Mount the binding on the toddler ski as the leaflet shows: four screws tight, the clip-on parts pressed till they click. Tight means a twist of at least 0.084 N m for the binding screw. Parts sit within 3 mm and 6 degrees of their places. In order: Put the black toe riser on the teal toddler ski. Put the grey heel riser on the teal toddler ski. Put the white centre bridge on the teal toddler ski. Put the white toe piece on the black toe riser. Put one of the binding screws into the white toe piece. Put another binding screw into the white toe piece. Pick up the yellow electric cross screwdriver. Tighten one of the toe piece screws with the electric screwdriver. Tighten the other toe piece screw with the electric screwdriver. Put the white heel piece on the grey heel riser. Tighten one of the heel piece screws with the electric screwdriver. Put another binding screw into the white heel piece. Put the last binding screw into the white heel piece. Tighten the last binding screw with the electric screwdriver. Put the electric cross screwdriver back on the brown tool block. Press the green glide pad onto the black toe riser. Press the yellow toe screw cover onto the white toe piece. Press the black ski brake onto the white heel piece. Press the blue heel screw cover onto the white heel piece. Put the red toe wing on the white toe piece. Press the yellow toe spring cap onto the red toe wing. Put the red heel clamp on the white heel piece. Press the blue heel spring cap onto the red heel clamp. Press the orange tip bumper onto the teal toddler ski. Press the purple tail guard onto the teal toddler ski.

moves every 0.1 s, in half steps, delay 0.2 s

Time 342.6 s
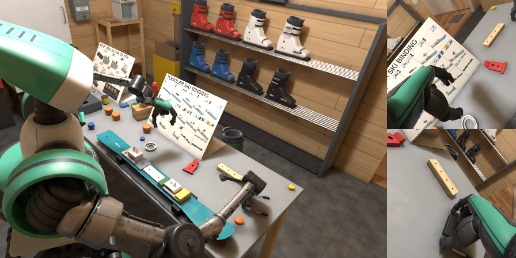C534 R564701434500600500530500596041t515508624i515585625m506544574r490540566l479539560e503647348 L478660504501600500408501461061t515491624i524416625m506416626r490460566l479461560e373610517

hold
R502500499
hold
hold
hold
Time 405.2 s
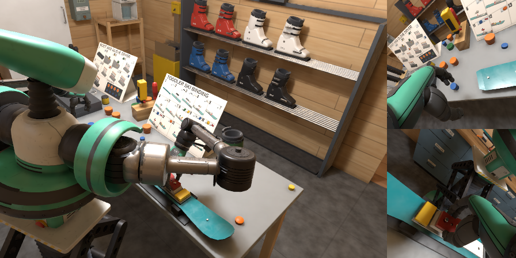C534 R494682435500600500430499428036t515521624i524573626m506572625r490542556l478542551e537613381 L381660520500600500462500408063t515492625i524415625m506414626r490460566l478461560e297610458

Rt500495500i500504500m500504500r500500503l500499503
Rr500499504
Rr500497504l501498506
Rr500499505
R500494500r500500504l500500503
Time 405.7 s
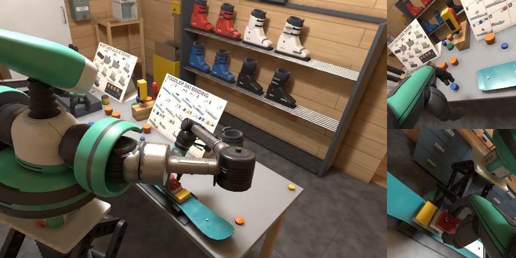C534 R494682435500600500430500428045t515517624i524577626m506577625r490542559l478541553e537614381 L381660520500600500462500408063t515492625i524415625m506414626r490460566l478461560e297610458

R502484499r500501503l500500502
R502476499r500500502l500500502
R500476500r500500502
R500484500
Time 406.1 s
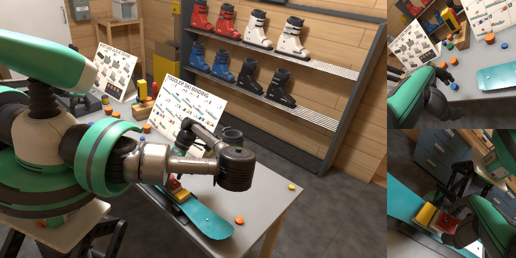C534 R494680435500600500430500428047t515516624i524578626m506577625r490541564l478540558e537613380 L381660520500600500462500408063t515492625i524415625m506414626r490460566l478461560e297610458

R499492498r500500501
hold
hold
hold
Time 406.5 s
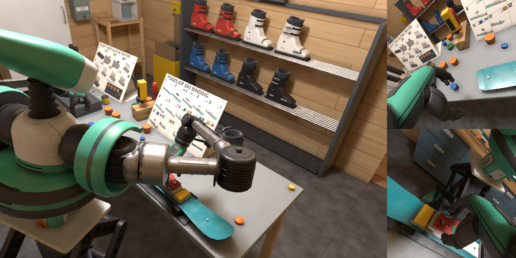C534 R494677435500600500430500428047t515516624i524578626m506577625r490541566l478540559e537612380 L381660520500600500462500408063t515492625i524415625m506414626r490460566l478461560e297610458

R506488501500504500500
R514478503500510500500
R527484504500522500500
R538496504500532500500
R544502505500536500500
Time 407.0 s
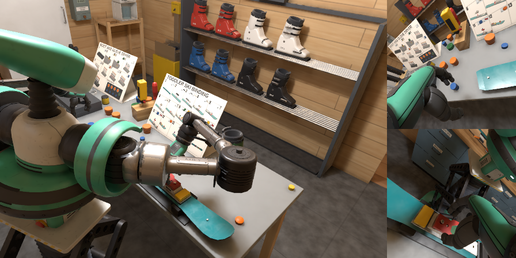C534 R495675435500600500428500431047t515516624i524578626m506577625r490540566l478540559e537612378 L381660520500600500462500408063t515492625i524415625m506414626r490460566l478461560e297610458

R546502506500538500500t500501500i500499500
R548502508500540500500
R546500506500540500500
R546500506500538500500
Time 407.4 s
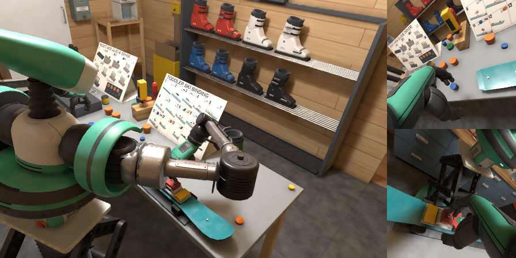C534 R503674436500600500413500451046t515516624i524577626m506577625r490540566l478540559e536612372 L381660520500600500462500408063t515492625i524415625m506414626r490460566l478461560e297610458

R546502506500538500500m500499500
R546502506500538500500
R546502506502540499500
R546502506502540499500
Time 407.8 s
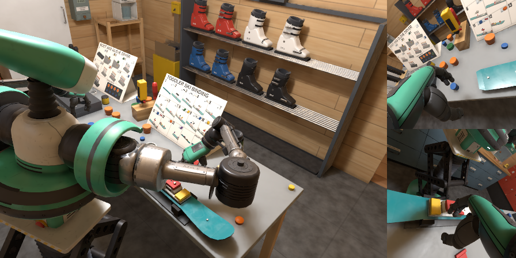C534 R513675437500600499403499477045t515517624i524577626m506577625r490540566l478540559e535611366 L381660520500600500462500408063t515492625i524415625m506414626r490460566l478461560e297610458

R546502506500538500500
R546500506500538500500
R546500506500538500500
R546502506502538499500
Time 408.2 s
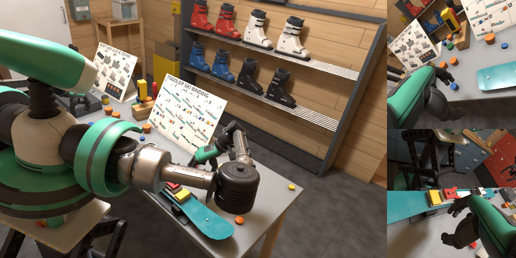C534 R523675439500600500400500506045t515517624i524577626m506576625r490540566l478540559e534611362 L381660520500600500462500408063t515492625i524415625m506414626r490460566l478461560e297610458

R546502506502538499500t500501500i500499500
R546502506500540500500
R545502504500540500500
R544502505500538500500
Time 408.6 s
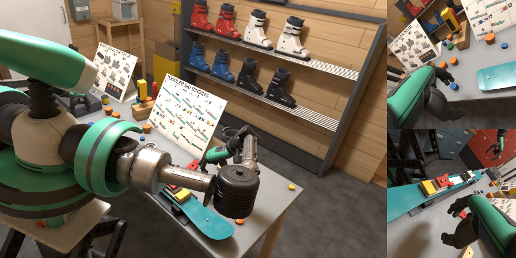C534 R533676440500600500406500533045t515517624i524577626m506576625r490540566l478540559e533611358 L381660520500600500462500408063t515492625i524415625m506414626r490460566l478461560e297610458

R545500507502538499500i500499500
R546500506502538499500m500499500
R548500505500540500500
R546502506500540500500
